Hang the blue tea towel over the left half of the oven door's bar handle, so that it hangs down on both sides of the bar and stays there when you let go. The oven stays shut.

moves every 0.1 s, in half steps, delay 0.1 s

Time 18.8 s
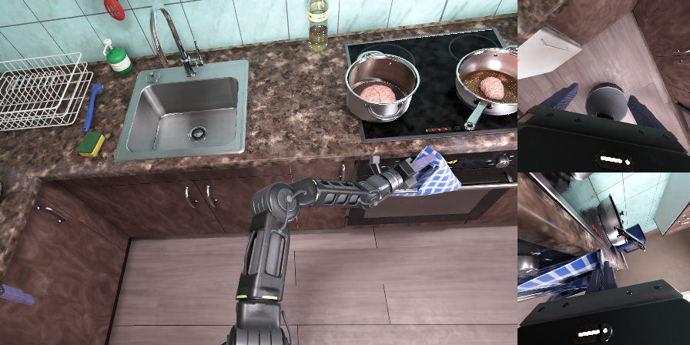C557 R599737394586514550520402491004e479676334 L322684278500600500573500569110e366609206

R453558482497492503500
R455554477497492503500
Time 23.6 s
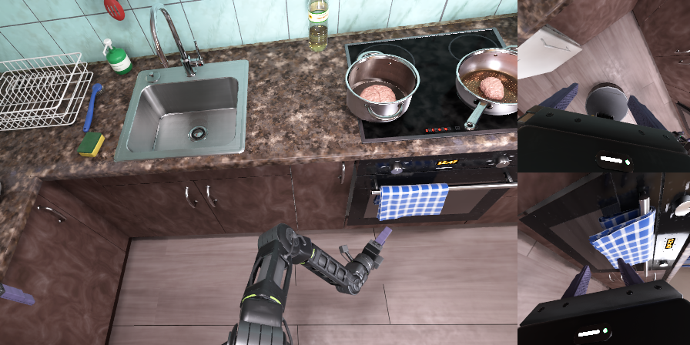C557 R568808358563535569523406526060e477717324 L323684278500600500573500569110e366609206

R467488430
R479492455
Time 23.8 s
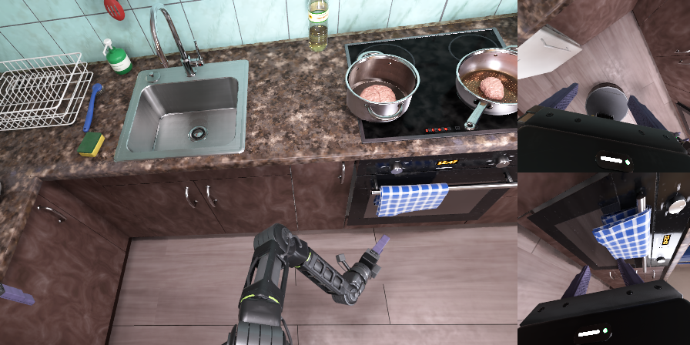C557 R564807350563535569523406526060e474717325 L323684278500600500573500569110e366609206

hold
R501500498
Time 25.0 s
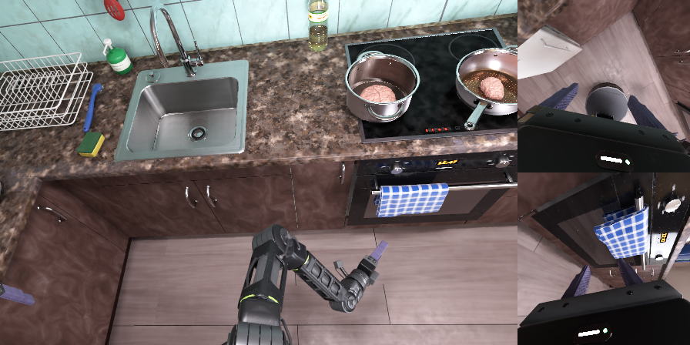C557 R563806347563534570523406525060e473717324 L322684278500600500573500569110e366609206

hold
hold
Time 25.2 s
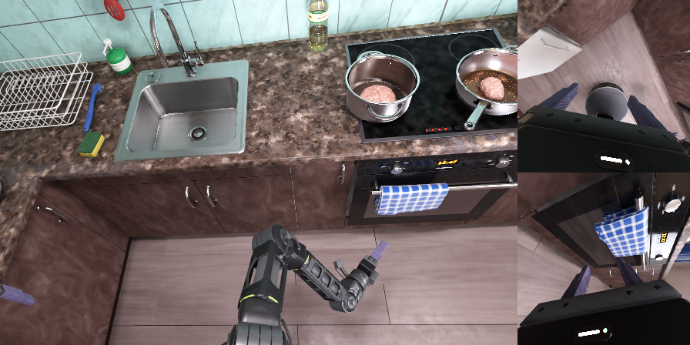C557 R563806347563534570523406525060e473717324 L322684278500600500573500569110e366609206

hold
hold
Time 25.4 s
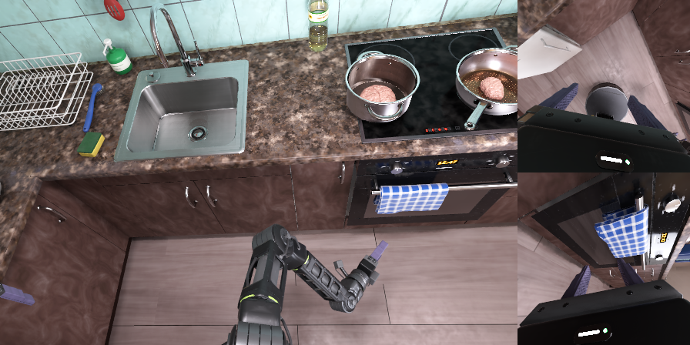C557 R563806347563534570523406525060e473717324 L322684278500600500573500569110e366609206

hold
hold
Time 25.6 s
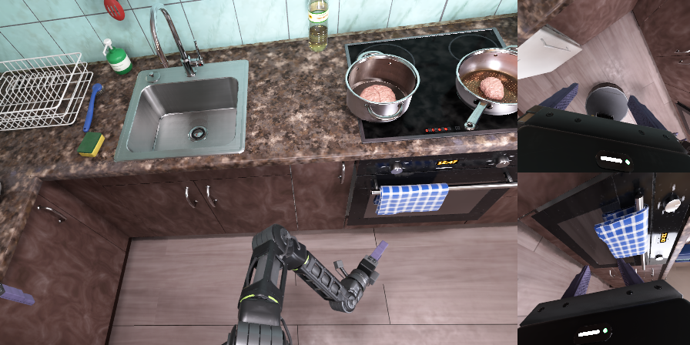C557 R563806347563534570523406525060e473717324 L322684278500600500573500569110e366609206

hold
hold
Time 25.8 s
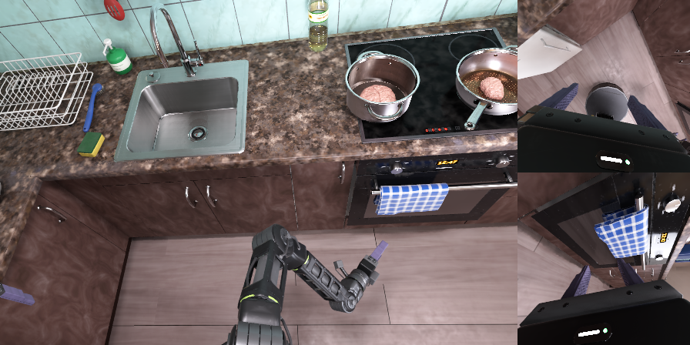C557 R563806347563534570523406525060e473717324 L322684278500600500573500569110e366609206

hold
hold
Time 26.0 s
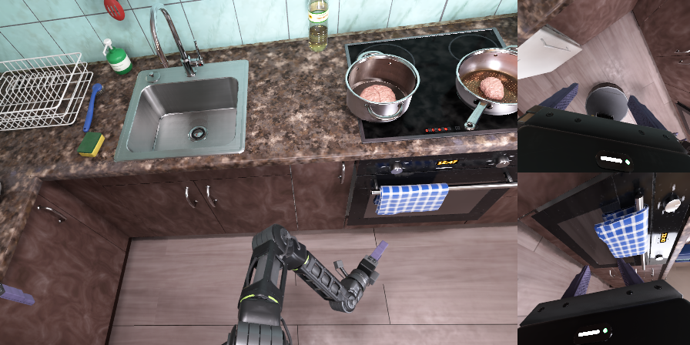C557 R563806347563534570523406525060e473717324 L322684278500600500573500569110e366609206

hold
hold
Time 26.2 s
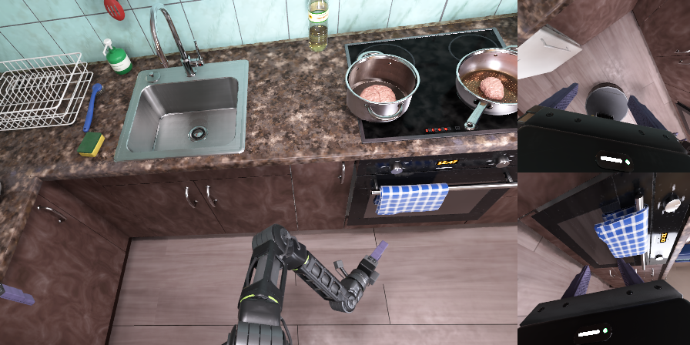C557 R563806347563534570523406525060e473717324 L322684278500600500573500569110e366609206

done
